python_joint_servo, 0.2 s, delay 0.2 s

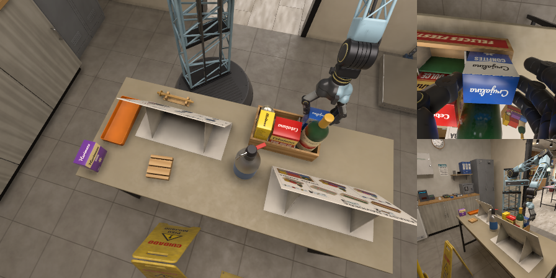R joints -44 68 -42 103 -112 -31 94, 718 110 160, 12 -13 -98, 67 74 -2, 73, tips 0 -44 175, 30 63 178, 0 52 179, -30 51 179. Torso joints 735. Camera 937 -462 1003, -36 15 -92, 46 89 -4
arm.servo_j([-0.774, 1.184, -0.726, 1.794, -1.954, -0.535, 1.649])
arm.gripper.move(0.073)
arm.move_thumb(0.000, -0.044, 0.175)
arm.move_index(0.030, 0.063, 0.178)
arm.move_middle(0.000, 0.052, 0.179)
arm.move_ring(-0.030, 0.051, 0.179)
torso.move(0.735)

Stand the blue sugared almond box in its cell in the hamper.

arm.servo_j([-0.651, 1.199, -0.616, 1.767, -1.878, -0.504, 1.513])
arm.gripper.move(0.058)
arm.move_thumb(0.000, -0.020, 0.170)
arm.move_index(0.030, 0.062, 0.178)
arm.move_middle(0.000, 0.033, 0.177)
arm.move_ring(-0.030, 0.033, 0.177)
